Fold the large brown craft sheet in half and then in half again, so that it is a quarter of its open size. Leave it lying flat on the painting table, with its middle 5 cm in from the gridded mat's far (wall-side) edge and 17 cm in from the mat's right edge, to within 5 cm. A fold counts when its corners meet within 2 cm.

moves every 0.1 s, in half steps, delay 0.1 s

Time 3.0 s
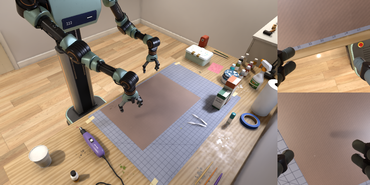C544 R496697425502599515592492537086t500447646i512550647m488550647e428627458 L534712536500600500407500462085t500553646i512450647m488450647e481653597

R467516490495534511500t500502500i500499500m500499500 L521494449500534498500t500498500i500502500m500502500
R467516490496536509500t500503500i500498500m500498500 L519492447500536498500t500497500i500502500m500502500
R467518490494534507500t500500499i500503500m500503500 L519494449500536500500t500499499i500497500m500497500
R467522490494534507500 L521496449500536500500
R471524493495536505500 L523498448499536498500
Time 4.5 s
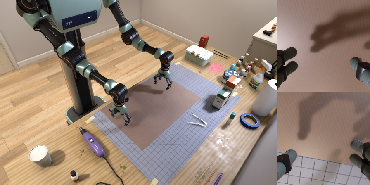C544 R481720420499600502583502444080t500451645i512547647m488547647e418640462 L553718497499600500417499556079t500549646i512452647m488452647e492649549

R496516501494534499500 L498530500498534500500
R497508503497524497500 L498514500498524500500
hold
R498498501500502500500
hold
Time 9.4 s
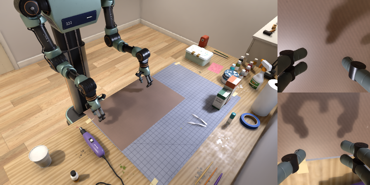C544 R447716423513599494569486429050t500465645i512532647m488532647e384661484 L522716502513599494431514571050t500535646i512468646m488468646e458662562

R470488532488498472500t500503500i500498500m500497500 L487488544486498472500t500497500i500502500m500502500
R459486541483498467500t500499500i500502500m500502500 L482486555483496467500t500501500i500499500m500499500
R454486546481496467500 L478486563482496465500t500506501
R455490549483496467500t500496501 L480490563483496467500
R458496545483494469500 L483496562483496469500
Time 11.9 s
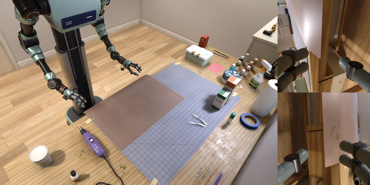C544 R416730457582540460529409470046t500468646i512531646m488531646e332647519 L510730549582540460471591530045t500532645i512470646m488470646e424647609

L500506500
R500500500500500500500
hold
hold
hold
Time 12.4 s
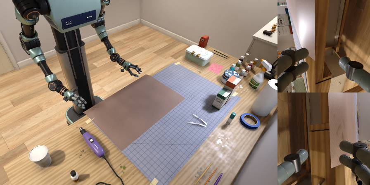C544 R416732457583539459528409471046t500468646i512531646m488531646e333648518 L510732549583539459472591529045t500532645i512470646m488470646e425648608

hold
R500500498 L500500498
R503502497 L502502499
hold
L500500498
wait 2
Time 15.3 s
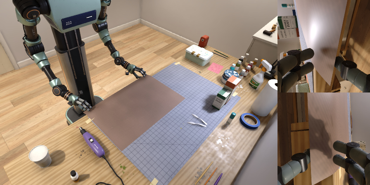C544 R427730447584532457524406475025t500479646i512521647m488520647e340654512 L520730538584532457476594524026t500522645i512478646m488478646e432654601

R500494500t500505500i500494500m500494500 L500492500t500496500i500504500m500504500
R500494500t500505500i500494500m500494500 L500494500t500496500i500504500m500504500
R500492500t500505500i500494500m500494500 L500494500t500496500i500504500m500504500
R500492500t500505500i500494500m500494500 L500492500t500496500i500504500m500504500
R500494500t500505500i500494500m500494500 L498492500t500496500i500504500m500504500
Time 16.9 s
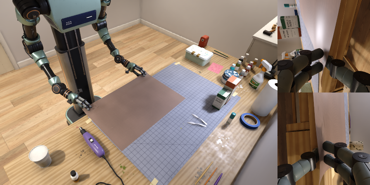C544 R427726447584532457524406475000t500490647i512506648m488506649e338652514 L520726538584532457476594524000t500508647i512492648m488492648e430652603

R500492500513500514500 L502490500513500514500t500491496i500506497m500506497
R500488498517500516500 L500488500515500516500
R499490498515500514500 L500490498515500514500
R499490498514500512500 L500492498514500512500
R500492500513500514500 L500492498514500512500
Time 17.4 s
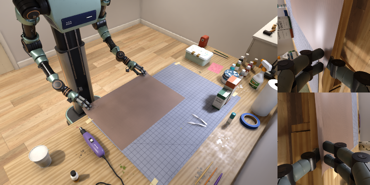C544 R427724447581544461532412466000t500490647i512506648m488506649e336651515 L520724538581545461467588534000t500508647i512492648m488494648e429651606

R500492500513500514500 L502492500513500514500t500492497
R500490500515500514500 L502490500515500514500
R500490498517500516500 L500490500517500516500
R499490498517500516500 L498490500517500516500
R499494496510502511500 L499494498512500511500
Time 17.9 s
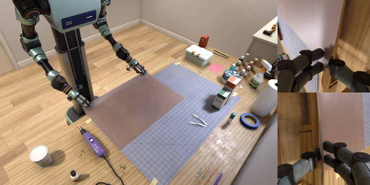C544 R427722448574559468543421456000t500490647i512506648m488506649e335650516 L520722538574558468457579544000t500508647i512492648m488493648e429650608

hold
R500500500502500500500
hold
hold
R498500500
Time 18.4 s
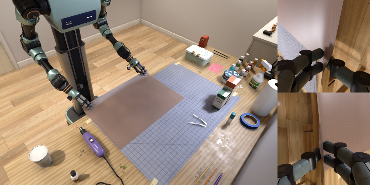C544 R427722447571564471546426452000t500490647i512506648m488506649e335651515 L520722538571564471453574548000t500508647i512492648m488493648e430650607

R500496498501500502500 L502494499501500502500
R505482495508500508500 L507482496508500508500
R511468490513500514500 L513470491515500514500
R512464486517500516500 L514464487517500516500
R512466484518500517500 L514464485517500516500
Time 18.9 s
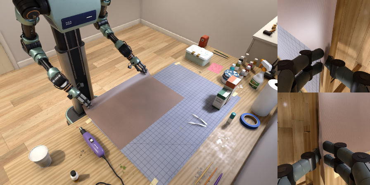C544 R428718446567570475551432447000t500490647i512506648m488506649e335651514 L522718537567570475448567553000t500508647i512492648m488493648e432651607

R514466485518500517500 L514466485518500517500
R515466483517500516500 L516466483518500517500
R516468483517500516500 L516468483517500516500
R519464480518500519500 L519464480518500517500
R527454474521500522500 L527456474522500520500
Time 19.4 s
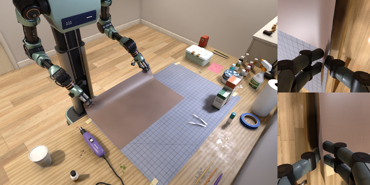C544 R432710442555582487560450438000t500490647i512506648m488506649e342656506 L525709533555583487440550562000t500508647i512492648m488493648e441656602

R533446465525500525500 L535446465525500525500
R539446460525500525500 L539444460525500525500
R539446458521500522500 L539446460522500520500
R536444462518500517500 L538446462518498517500
R533444465515500514500 L536444464515498514500
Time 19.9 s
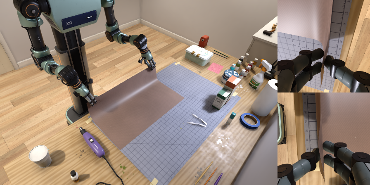C544 R441696433538593505567476430000t500491647i512506648m488506649e362663486 L534696523538592505433524570000t500508647i512492648m488493648e459662581

R533442465510498511500 L533442465510500511500
R533444465507498506500 L533444467507500506500
R533444465 L535444467
R533444465 L533442465
R531444466497500497500 L533442467497500497500
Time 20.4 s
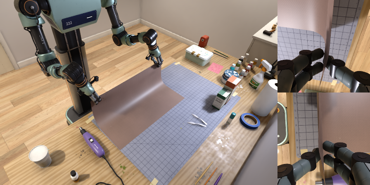C544 R450682423531594512569486429000t500491647i512506648m488506649e379660469 L543682514531594512431514571000t500507647i512492648m488493648e475659562

R533444465495500495500 L535444465495500495500
R538456462497500497500 L538458462499500498500
R544472455503500503500 L544472455503500503500
R547494450510500511500 L549492450510500509500
R544504453511500513500 L544504453512500511500
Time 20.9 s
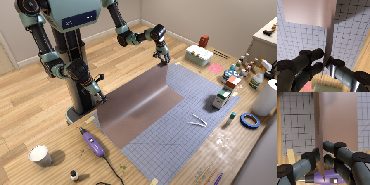C544 R461672413531594512569486429000t500491647i512506648m488506649e391654458 L554672503531594512431514571000t500507647i512492648m488493648e485653549

R525504473506502508500 L525506473
L505500495502500500500
hold
hold
L498498501500500500500
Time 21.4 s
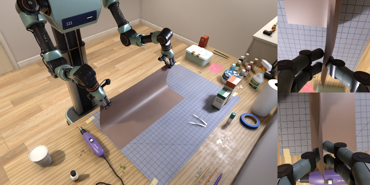C544 R465673408527595516569493428000t500491647i512506648m488506649e398648451 L558673498527595517431507572000t500507647i512492648m488493648e490647541

hold
hold
L500498502
hold
hold
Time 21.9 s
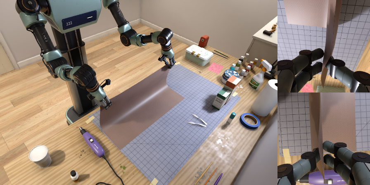C544 R465673407527595516569493428000t500491647i512506648m488506649e398648451 L559673498527595517430507572000t500507647i512492648m488493648e490647541

hold
hold
hold
hold
R498498501
R498502501503500503500 L501502502503502503500
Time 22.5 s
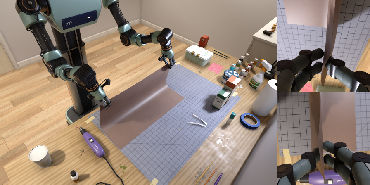C544 R465673408527595516569493428000t500491647i512506648m488506649e398648451 L559673498527595517430507572000t500507647i512492648m488493648e491647541

R500508500507500506500 L507508498505502505500
R514516487508500508500 L518516484508500508500
R528524472508500508500 L530524470510500509500
R533532465508500508500 L535532465508500508500
R531538465506500508500 L533536467507500506500
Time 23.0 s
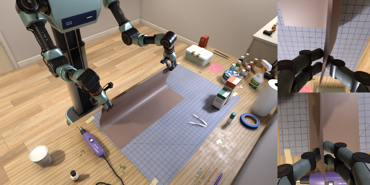C544 R468676405522595522569500428000t500491647i512506648m488506649e402643448 L562676495521595522431499572000t500507647i512492648m488493648e494642536

R526540469501500502500 L528540472502500500500
R523540473497500497500 L525540473497502497500
R521542474493502494500 L522542477493502494500
R523542475491502494500 L522542477492500492500
R520546476490500491500 L522548479490500489500
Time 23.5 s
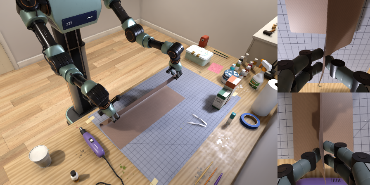C544 R476688397520595524569503428000t500491647i512506648m488506649e409634441 L570687487520595523431497572000t500507647i512492648m488493648e500632528

R517546480490500491500 L519546480490500489500
R510530486491500494500i500493497 L511528488
L503506497497500497500
hold
hold
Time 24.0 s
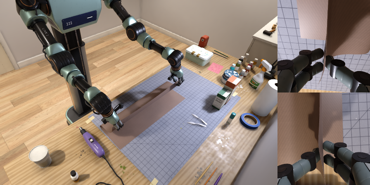C544 R481697392525595518569495428000t500491647i512506648m488506649e411631440 L575697482525595518431505572000t500507647i512492648m488493648e502628526

hold
L497498503
hold
hold
R500518498490502489500 L508518492490502491500
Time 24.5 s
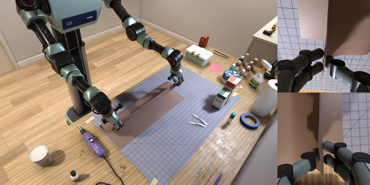C544 R480697392525595517569495428000t500491647i512506648m488506649e411631440 L574697482526595518431505572000t500507647i512492648m488493648e501629526

R503540495482504481500 L518538484482504483500
R500548500485504486500 L511546490485504484500
R498540501490502491500 L502542499490502489500
R495538503493500494500 L497540503493500494500
R495534505493500494500 L497534505493500494500
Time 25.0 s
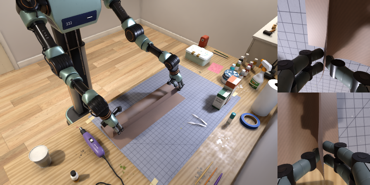C544 R481707391535593507566481428000t500490647i512506648m488506649e407638444 L577707480535593507434519572000t500508647i512492648m488493648e500632528

R495528503 L497526505
R495520503 L497518505
R498508501 L497508503
hold
hold
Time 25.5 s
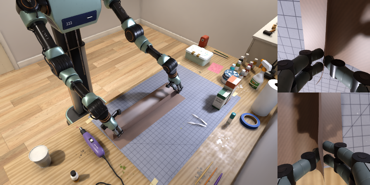C544 R481713392537593505566477428000t500490647i512506648m488506649e406640446 L577713480537593505434522572000t500508647i512492648m488493648e499633528

hold
L497496503
Ri500494497
Rt500502498i500499498m500499498 Lt500498498i500501498m500500498
Rt500490499i500511499m500511498 Lt500511499i500490499m500489499
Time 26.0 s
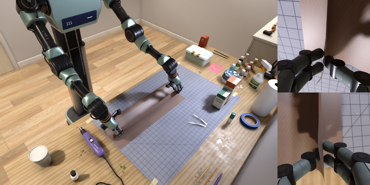C544 R481713392537593505566477428000t500490647i512506648m488506649e406640446 L577713480537593505434522572000t500508647i512492648m488493648e499633528

Rt500482499i500520499m500521498 Lt500520499i500482499m500481499
Rt500481499i500520499m500521499 Lt500521500i500481500m500480500
Lm500486500
Ri500507500
hold
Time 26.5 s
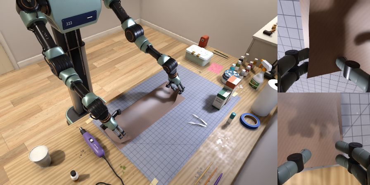C544 R481713391537593505566478428037t500472645i512526646m488526647e406640445 L577713480537593505434522572038t500528646i512473647m488473647e499633528

hold
hold
hold
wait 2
R497492503 L495490503
R495484505 L495484505
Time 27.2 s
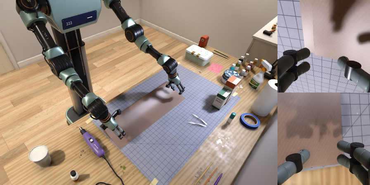C544 R481713392537593505566478428040t500471645i512528647m488528647e406640445 L577713480537593505434522572040t500529646i512472647m488472647e499633528

R492480506 L494480507
R492482506 L494480509
R495488505 L494486507
hold
hold
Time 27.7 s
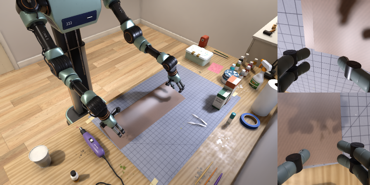C544 R480709393537593505566477428040t500471645i512528647m488528647e404642447 L576709481537593505434522572040t500530646i512472647m488472647e497637531

hold
hold
hold
L495496503
R495496503 L495494505
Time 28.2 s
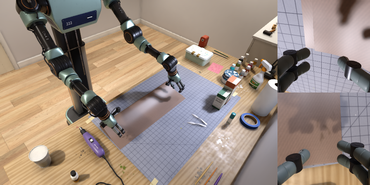C544 R480709392537593505566477428040t500471645i512528647m488528647e404642447 L576709481537593505434522572040t500530646i512472647m488472647e497637531

hold
R497496503
L498498501
hold
R498498501500502500500t500495500i500505500m500505500 L496496501500502500500t500504500i500496500m500496500
R497498503502508507500t500487500i500514500m500514500 L493496502501508506500t500512500i500487500m500488500
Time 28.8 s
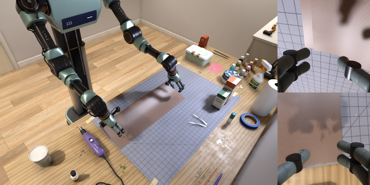C544 R480709393537593505566477428040t500471645i512528647m488528647e404642447 L576709481537593505434522572040t500530646i512472647m488472647e497637531

R496498507503514513500t500479500i500522500m500522500 L489498501501514513500t500520500i500480500m500480500
R498496508502516515500t500474500i500527500m500527500 L491498502502516515500t500526500i500474500m500474500
R496498509502516515500t500474500i500527499m500527499 L489498503504516517500t500529499i500472499m500472499
R495498511502518515500t500476501i500522500m500526500 L487498503504518516500t500527499i500477500m500476500
R493498513503518513500t500485501i500516500 L483498502503518513500i500483499m500484500
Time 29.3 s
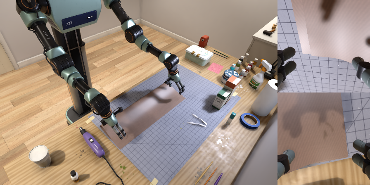C544 R479709394528596503559485421095t500443646i512556647m488556647e407641448 L574709481527596503441514579094t500556647i512445648m488446647e499635531

R493498511503518511500i500510499 L479498503501518511500t500508499i500490499m500490499
R491498512503520511500t500494499m500502500 L477496502501520511500t500503499
R489500518503526513500t500497499 L470498503503526513500t500501500
R486500521502532515500i500501500 L467500502504532516500t500501500
R486500523502534515500 L462502503503534513500i500499500m500499500
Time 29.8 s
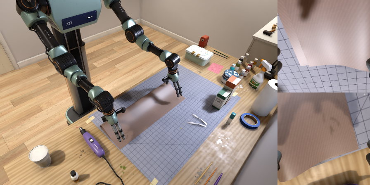C544 R477709397517599502544494410126t500426646i512572646m488573647e410640450 L568709481517599502456506590126t500574645i512428647m488428646e500635532

R486502523503536511500 L463500501503536511500
R484502523504536509500 L461500501501536511500
R484500523502536509500 L461500501502536509500
R486500523502536507500 L461502501502536507500
R486502523502536507500 L461502501502536507500
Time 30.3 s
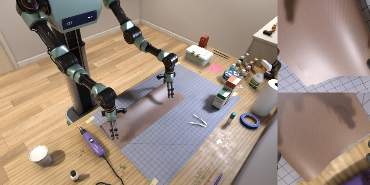C544 R474710402507600501513500401126t500426646i512573647m488573647e410643455 L559710481507600501487500599126t500574645i512427646m488427646e496640534

R485502521501536506500 L463500501501536506500
R484502523501536504500 L463500501501536504500
R484502523501536502500 L461502501501536504500
R484502523501536502500 L461502501501536502500
R485502521501536502500 L463500501500536502500
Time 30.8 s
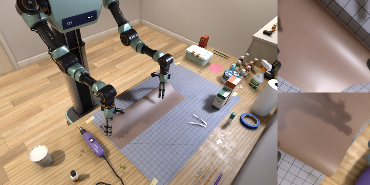C544 R470711408503600501480501402126t500426646i512573647m488573647e408646460 L549711481502600500520499598126t500574645i512427646m488427646e490645536

R486502521501536502500 L463500501500536502500
R486500521501536502500 L463502501500536502500
R484502523501536502500 L461502501501536502500
R485502521501536502500 L461502501501536502500
R486502521501536502500 L463500499500536502500
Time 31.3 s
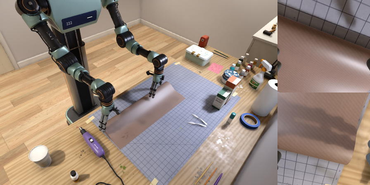C544 R467712414501600501449502414126t500426646i512573647m488573647e406650465 L539712481501600500551500586126t500574645i512427646m488427646e483650538

R490500516498536501500 L471502501500536500500
R491504512496532501500 L481504502500532500500
R494518507498520501500 L489518501500520500500
R497532503 L498532501
R498538501 L498538500
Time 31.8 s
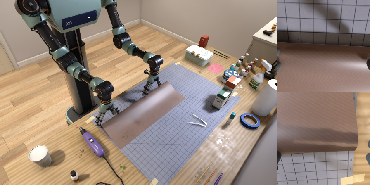C544 R464714417500600500427500432126t500426646i512573647m488573647e404652470 L533714481500600500573500568126t500574645i512427646m488427646e478652539

R498532500 L500532500500500500500
R498528501 L498526501
R500522502 L497522503
R500516502 L497518503
R500510500 L500512502
